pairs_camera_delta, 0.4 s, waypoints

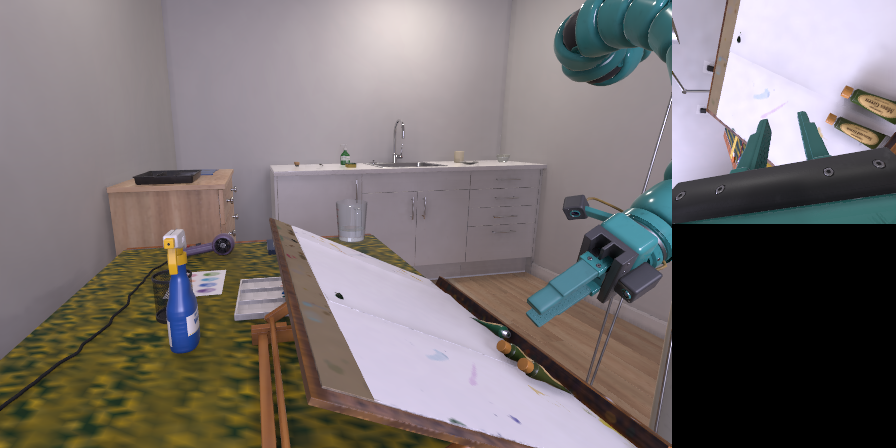R 233 96 449, -82 57 0, 35 51 79, 34. Camera 388, -1 -98 -22

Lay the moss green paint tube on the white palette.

position x=+38 y=+15 z=+47 rotation rx=+20.3 ry=-14.9 rz=+7.9
